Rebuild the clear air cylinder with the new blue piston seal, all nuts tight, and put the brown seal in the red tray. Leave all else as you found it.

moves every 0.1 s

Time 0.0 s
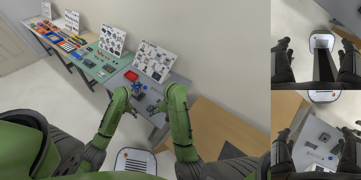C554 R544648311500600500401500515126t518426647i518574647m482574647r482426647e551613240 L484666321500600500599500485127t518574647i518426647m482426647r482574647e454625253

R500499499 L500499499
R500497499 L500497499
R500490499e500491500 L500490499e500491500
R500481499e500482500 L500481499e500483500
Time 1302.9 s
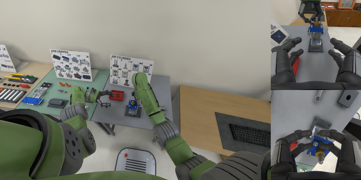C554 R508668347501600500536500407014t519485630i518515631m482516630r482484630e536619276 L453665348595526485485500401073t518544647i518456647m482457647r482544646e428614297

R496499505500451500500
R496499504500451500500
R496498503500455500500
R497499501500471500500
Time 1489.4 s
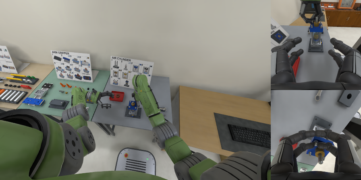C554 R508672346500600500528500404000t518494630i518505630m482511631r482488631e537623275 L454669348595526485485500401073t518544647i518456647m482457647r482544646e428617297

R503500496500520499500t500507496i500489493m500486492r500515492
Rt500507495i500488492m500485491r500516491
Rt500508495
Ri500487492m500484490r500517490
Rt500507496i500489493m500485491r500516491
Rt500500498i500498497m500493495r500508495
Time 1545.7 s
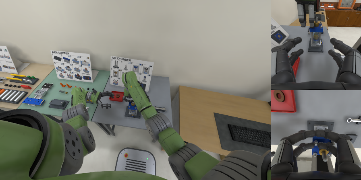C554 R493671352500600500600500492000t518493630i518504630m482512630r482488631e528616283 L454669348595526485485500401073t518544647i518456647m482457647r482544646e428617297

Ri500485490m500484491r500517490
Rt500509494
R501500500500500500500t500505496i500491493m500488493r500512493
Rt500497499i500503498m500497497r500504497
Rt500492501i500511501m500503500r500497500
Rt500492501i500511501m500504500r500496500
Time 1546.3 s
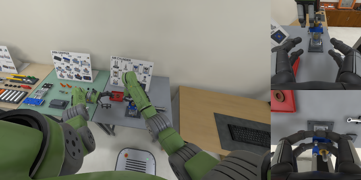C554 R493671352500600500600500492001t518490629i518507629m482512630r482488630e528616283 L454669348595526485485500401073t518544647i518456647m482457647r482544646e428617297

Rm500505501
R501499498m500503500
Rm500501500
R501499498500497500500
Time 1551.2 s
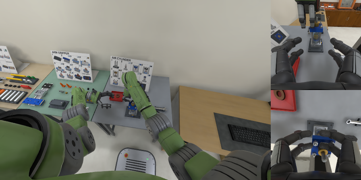C554 R492671351500600500600500503015t518484630i518516631m482516631r482484630e528615283 L454669348595526485485500401073t518544647i518456647m482457647r482544646e428617297

R494499497500454500500
R494500495500452500500
R495499494500451501500
R495499494500454501500
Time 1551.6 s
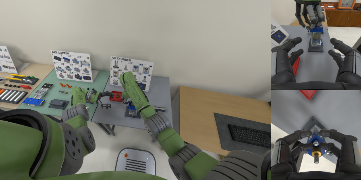C554 R490671350500600500576500565015t518484630i518516631m482516631r482484631e527613282 L454669348595526485485500401073t518544647i518456647m482457647r482544646e428617297

R497499496500471500500
R500499497500489500500
hold
R501500499
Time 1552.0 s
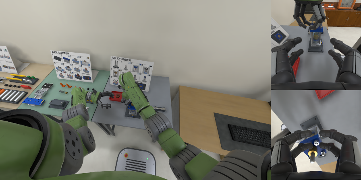C554 R489671349500600500557500583015t518484630i518516631m482516631r482484631e526612282 L454669348595526485485500401073t518544647i518456647m482457647r482544646e428617297

hold
hold
Rt500503500i500497500m500497500r500503500
Rt500505500i500495500m500495500r500505500
Rt500505500i500495500m500495500r500505500
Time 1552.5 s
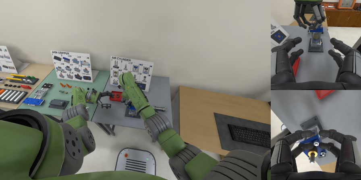C554 R489671349500600500557500582011t518487630i518514631m482514631r482486631e526612282 L454669348595526485485500401073t518544647i518456647m482457647r482544646e428617297

Rt500504500i500495500m500495500r500505500
Rt500503500i500495500m500500499r500501500
Rt500503501i500495500r500500499
Rt500503500i500495500m500500499r500500499
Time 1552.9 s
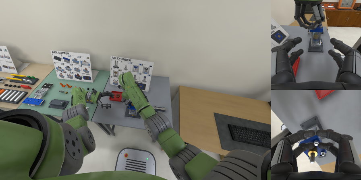C554 R489671349500600500557500582000t518491631i518508631m482513631r482488631e526612282 L454669348595526485485500401073t518544647i518456647m482457647r482544646e428617297

R501499499t500504500
Rt500501499i500497498m500497499r500504499
Rt500502497i500495496m500495497r500506497
Rt500503497i500494496m500494497r500507497
Rt500503498
R501500499500503500500t500503498i500494497m500493497r500507497
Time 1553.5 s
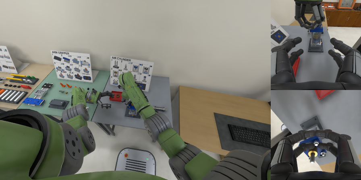C554 R489671349500600500557500582000t518493630i518505630m482513630r482489630e526612282 L454669348595526485485500401073t518544647i518456647m482457647r482544646e428617297

R503500501500519500500t500504498i500493496m500492496r500508496
R505500503501537500500m500491496r500509496
R507500503501547500500t500505497i500492495r500510495
R508500503500548500500i500491495m500490495
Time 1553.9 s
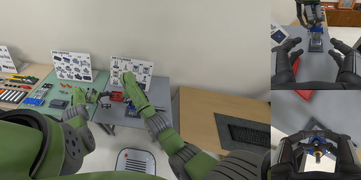C554 R490671351500600500586500551000t518493630i518505630m482512630r482489631e527614283 L454669348595526485485500401073t518544647i518456647m482457647r482544646e428617297

R509500501500549500500t500506497m500489495r500511494
R509500500500546500500t500506496i500490494m500488494r500512493
R506500499500529500500t500507496i500489493m500488493r500513493
R503500499500511500500m500487492r500514492
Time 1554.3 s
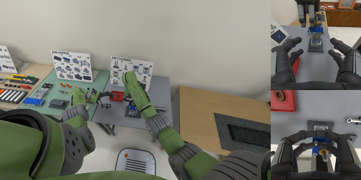C554 R493671351500600499600500493000t518493630i518505630m482512631r482488631e528616283 L454669348595526485485500401073t518544647i518456647m482457647r482544646e428617297

R502500499t500508495i500488492m500486492r500515491
Ri500487492r500516491
Ri500487491m500485491
Rt500504496i500492494m500489493r500511493
Rt500497500i500503499m500497498r500503498
Rt500491501i500510501m500503500r500497500
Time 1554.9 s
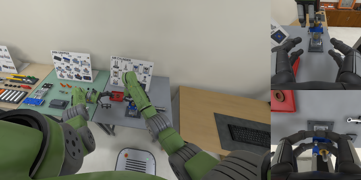C554 R493671351500600500600500492000t518492629i518506629m482512630r482488630e528616283 L454669348595526485485500401073t518544647i518456647m482457647r482544646e428617297

Ri500511501m500504500r500496500
Rr500496500
hold
Rr500499500
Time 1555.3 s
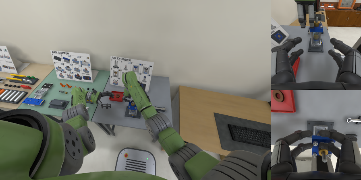C554 R493672351500600500600500492014t518485631i518515630m482516630r482484630e528616283 L454669348595526485485500401073t518544647i518456647m482457647r482544646e428617297

R500499498501497500500
R497499498501481500500
R495499498500463500500
R494499497500453500500
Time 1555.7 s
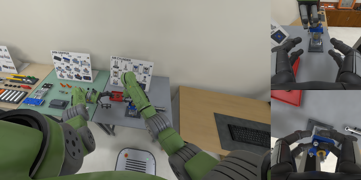C554 R491671351500600500596500527015t518485631i518516630m482516630r482484630e527615283 L454669348595526485485500401073t518544647i518456647m482457647r482544646e428617297

R494499496500452500500
R495499495500452500500
R496499494500454500500
R498499495500470500500
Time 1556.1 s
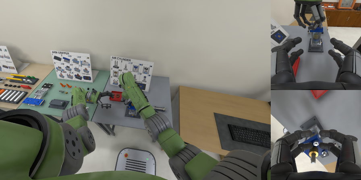C554 R489672350500600500565500576015t518485631i518516630m482516630r482484630e526613282 L454669348595526485485500401073t518544647i518456647m482457647r482544646e428617297

hold
hold
hold
R501500499500500501500t500505500i500495500m500495500r500505500
hold
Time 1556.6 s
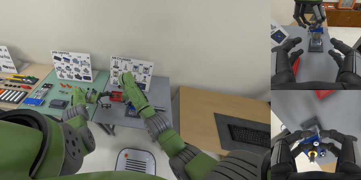C554 R489671350500600500557500582015t518485631i518515630m482516630r482484630e526612282 L454669348595526485485500401073t518544647i518456647m482457647r482544646e428617297

Rt500505500m500495500r500505500
Rt500504500i500495500m500498500r500502500
Ri500495500m500500499r500500499
Rt500503500i500495500m500500499r500500499
